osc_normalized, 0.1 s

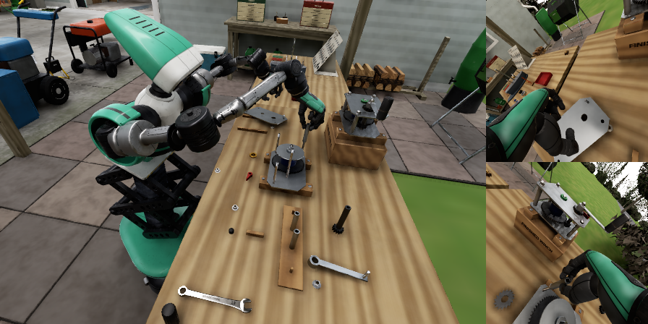R 632 112 1021, 0 0 -100, 94 34 0, 6, tips 15 36 124, 24 57 126, 6 58 125, -10 43 56, -22 42 51. L 432 382 969, 0 0 -100, -49 -87 0, 25, tips 17 -19 106, 16 -75 107, 6 -44 75, -10 -40 66, -22 -39 60. Base. Camera 662 -687 1447, -24 74 -62, 93 35 5

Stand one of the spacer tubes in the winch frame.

[0.000, 0.000, -0.014, 0.000, 0.000, 0.000, 1.00, 0.000, 0.000, 0.000, 0.000, 0.000, 0.000, 0.000, 0.000, 0.000, 0.000, 0.000, 0.000, 0.000, 0.000, 0.000, 0.000, 0.000, 0.000, 0.000, 0.000, 0.000, 0.48, 0.000, 0.000, 0.000, 0.000, 0.000, 0.000, 0.000, 0.000, 0.000, 0.000, 0.000, 0.000, 0.000, 0.000, 0.000, 0.000, 0.000, 0.000]
